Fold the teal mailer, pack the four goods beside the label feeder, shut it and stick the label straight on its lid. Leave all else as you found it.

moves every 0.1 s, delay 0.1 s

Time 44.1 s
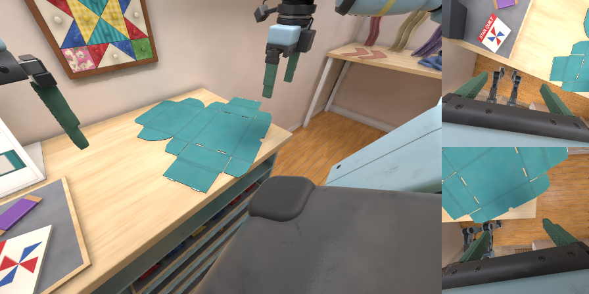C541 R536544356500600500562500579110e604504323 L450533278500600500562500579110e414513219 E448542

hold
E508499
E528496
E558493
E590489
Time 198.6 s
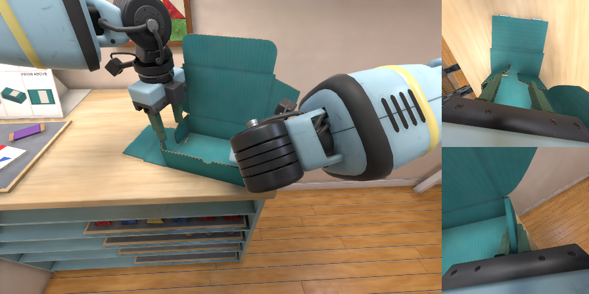C545 R525579322520573566596500471009e588520296 L470568332500600500541500591058e412507282 E497546

hold
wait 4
R501511502 L498498501499497500492
R501510502 L495494502499495500482
R501508502 L491495505500494499500
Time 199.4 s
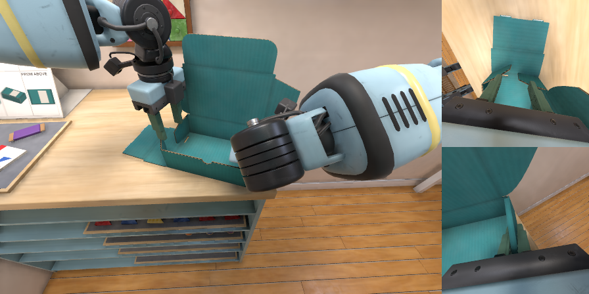C545 R525579322520573566596500471009e588520296 L470567332500600500539500592048e412507282 E497546

R500507502 L488500506500494499500
R500506502 L486503506500494500500
R500505502 L487504506500495500500
L489508505500497500500
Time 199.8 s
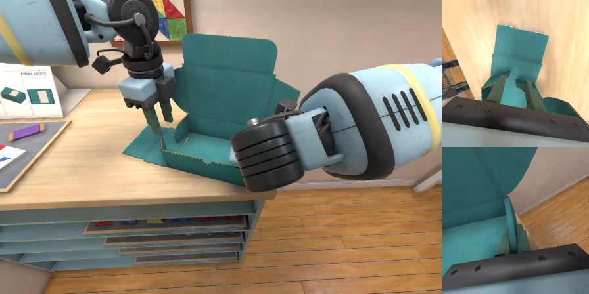C545 R525579321520573565596500471009e588520295 L465567334500600500531500595040e409507281 E497546

L493513504
L499515502
L504514499
L509508497
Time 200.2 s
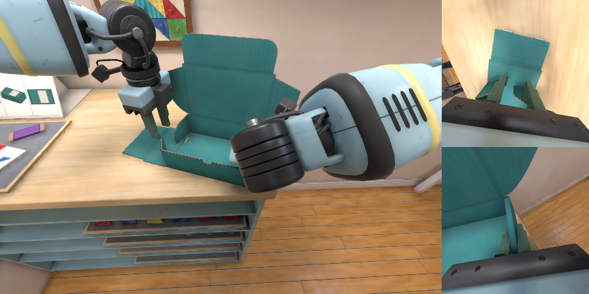C545 R525579321520573566596500471009e588520295 L463572335500600500529500596040e407509281 E497546

L513503496
L516501495
L516501496
L515501496
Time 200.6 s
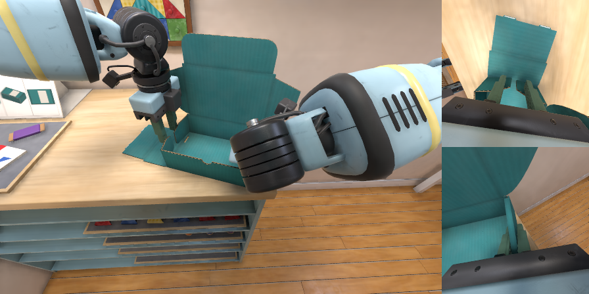C545 R525579321520573566596500471009e588520295 L469573333500600500529500596040e410510283 E497546

L515501496
L515501496
L515501496
L510501498
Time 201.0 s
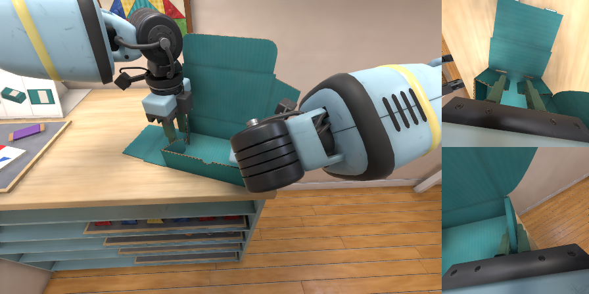C545 R525579321520573566596500471009e588520295 L475573331500600500529500596040e414509284 E497546

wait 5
L500501501
hold
hold
L501501501
